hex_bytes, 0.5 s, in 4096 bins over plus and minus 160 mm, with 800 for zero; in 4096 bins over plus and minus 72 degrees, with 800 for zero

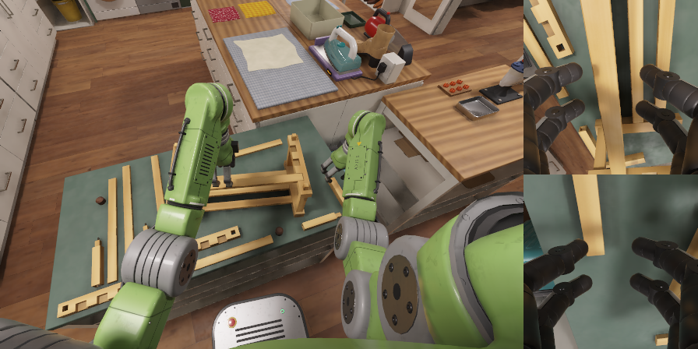R 266 707 462, -7 100 4, -96 -6 -28, 36, tips 18 -26 146, 18 26 147, -18 26 147, -18 -26 146. L -108 567 376, -1 100 0, 3 0 100, 48, tips 19 32 147, 18 -32 146, -18 -32 146, -18 32 146. Base. Camera 797, 0 84 55, 100 0 0

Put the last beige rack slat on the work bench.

8017FC801800800800B678008008008008008008008008008008008006697E49437FF8017559EA800800800800800800800800800800800800800800800
